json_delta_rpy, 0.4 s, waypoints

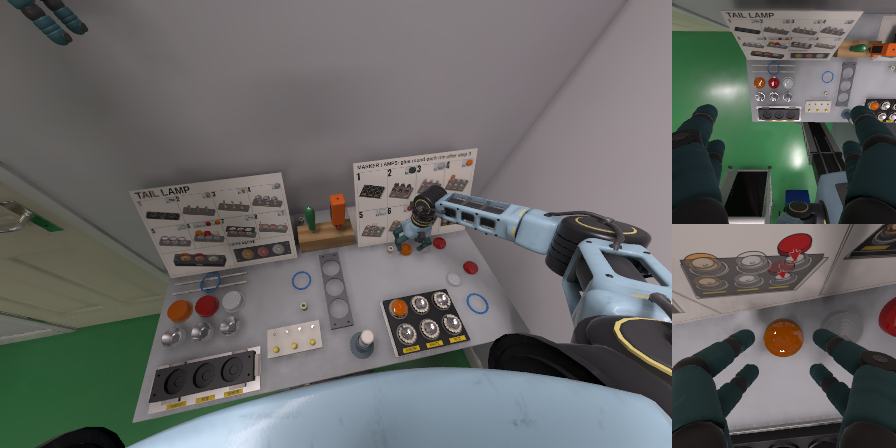R 474 -334 47, 0 0 -100, -17 -99 0, 50, tips 18 -33 131, 19 33 131, -19 33 131, -19 -33 131. L 490 285 646, 0 0 -100, 0 -100 0, 112, tips 19 66 131, 19 -66 131, -19 -66 131, -19 66 131. Base. Head -10 54. Camera 126 -14 716, 58 -11 -81, -18 -98 0

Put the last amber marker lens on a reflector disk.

{"right": {"position": {"x": -0.7, "y": 0.6, "z": -21.2}, "rotation": {"roll": 0.0, "pitch": -0.1, "yaw": 0.0}, "grip": 0.32, "thumb": {"thumb_x": 0.0, "thumb_y": 8.2, "thumb_z": 0.1}, "index": {"index_x": 0.0, "index_y": -8.6, "index_z": 0.1}, "middle": {"middle_x": 0.0, "middle_y": -7.6, "middle_z": 0.1}, "ring": {"ring_x": 0.0, "ring_y": 7.6, "ring_z": 0.1}}, "left": {"position": {"x": -0.2, "y": 0.0, "z": 0.1}}, "base": {"forward": -0.1, "left": -0.1, "turn_left": 0.0}}
